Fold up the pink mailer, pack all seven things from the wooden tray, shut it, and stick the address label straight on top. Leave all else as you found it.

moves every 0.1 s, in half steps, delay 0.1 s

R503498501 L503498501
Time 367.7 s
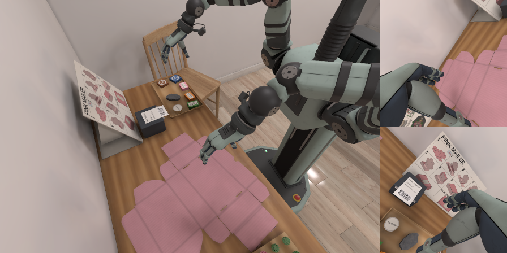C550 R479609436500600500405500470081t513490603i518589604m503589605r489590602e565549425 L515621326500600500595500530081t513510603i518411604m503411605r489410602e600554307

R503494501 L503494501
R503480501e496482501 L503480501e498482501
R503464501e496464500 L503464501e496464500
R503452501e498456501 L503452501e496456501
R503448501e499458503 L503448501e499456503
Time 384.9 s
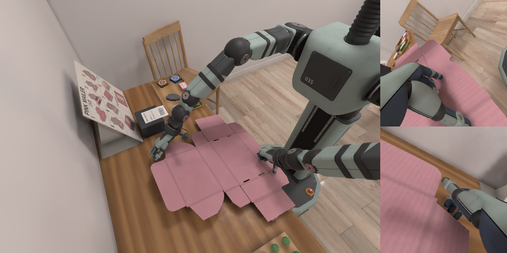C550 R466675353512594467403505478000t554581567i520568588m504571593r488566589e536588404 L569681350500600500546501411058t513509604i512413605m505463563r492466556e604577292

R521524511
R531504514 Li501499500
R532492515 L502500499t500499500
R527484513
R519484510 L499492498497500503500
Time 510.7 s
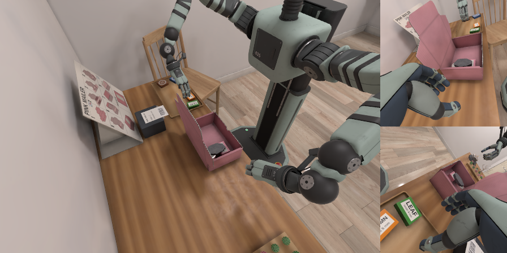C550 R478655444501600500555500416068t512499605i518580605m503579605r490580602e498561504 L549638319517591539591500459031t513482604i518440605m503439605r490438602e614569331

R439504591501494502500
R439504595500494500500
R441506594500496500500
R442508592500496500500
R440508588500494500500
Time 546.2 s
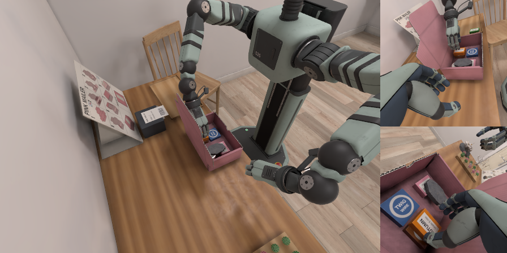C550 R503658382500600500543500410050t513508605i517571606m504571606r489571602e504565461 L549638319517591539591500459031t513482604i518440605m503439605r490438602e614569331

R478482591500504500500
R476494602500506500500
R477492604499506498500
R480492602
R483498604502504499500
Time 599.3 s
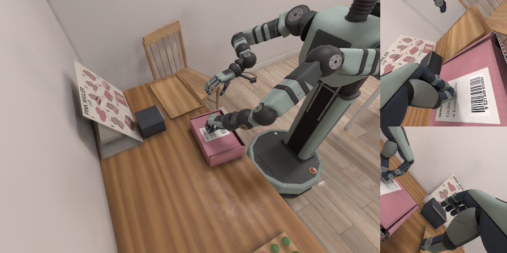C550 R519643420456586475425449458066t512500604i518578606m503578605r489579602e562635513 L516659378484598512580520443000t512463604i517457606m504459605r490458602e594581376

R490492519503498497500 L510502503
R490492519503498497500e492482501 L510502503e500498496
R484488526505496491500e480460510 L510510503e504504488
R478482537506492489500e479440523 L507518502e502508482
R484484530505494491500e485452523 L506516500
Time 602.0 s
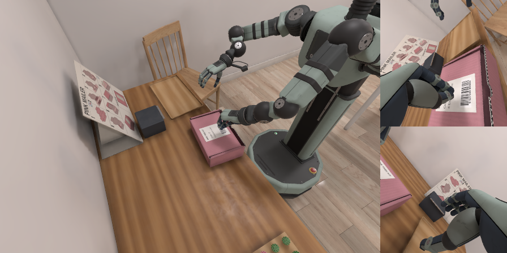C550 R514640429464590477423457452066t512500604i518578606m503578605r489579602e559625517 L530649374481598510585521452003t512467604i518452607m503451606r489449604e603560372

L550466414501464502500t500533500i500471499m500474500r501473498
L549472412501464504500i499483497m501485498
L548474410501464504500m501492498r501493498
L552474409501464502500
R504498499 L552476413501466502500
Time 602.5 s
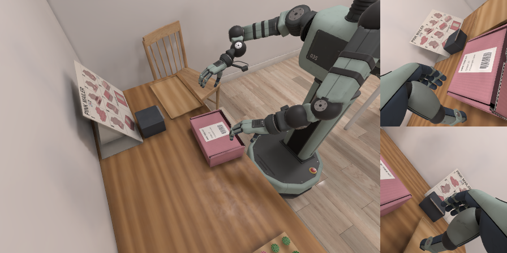C550 R514640429464590477423457452066t512500604i518578606m503578605r489579602e559625517 L543641349476597504596524484064t512499604i517422605m503422605r490421602e613549366

L543480429501472502500i500499500
L531484447501478502500
L516492470
L506496489500496500500
hold
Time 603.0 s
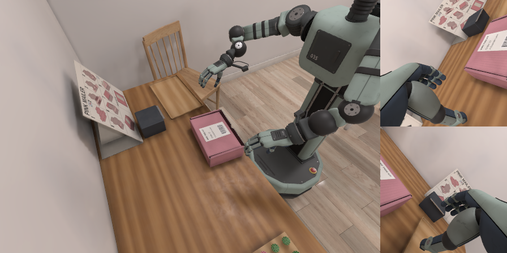C550 R514640429464590478423457452066t512500604i518578606m503578605r489579602e559625516 L550638337475597501597525500066t512500604i517421605m503421605r490421602e617546363

hold
hold
hold
hold
L502500499
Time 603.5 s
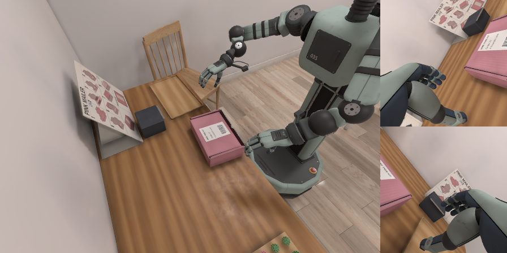C550 R514640429464590477423457452066t512500604i518578606m503578605r489579602e559625516 L550638337475597501597525500066t512500604i517421605m503421605r490421602e617546363

hold
hold
L502498499
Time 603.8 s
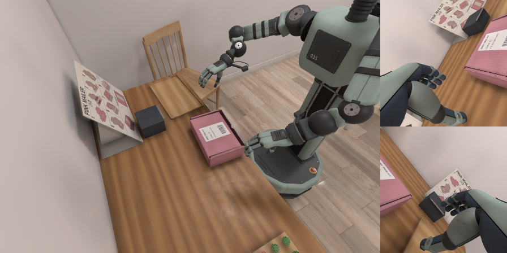C550 R514640429464590477423457452066t512500604i518578606m503578605r489579602e559625516 L549638337475597501597525500066t512500604i517421605m503421605r490421602e617546363

hold
hold
hold
hold
hold
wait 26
done
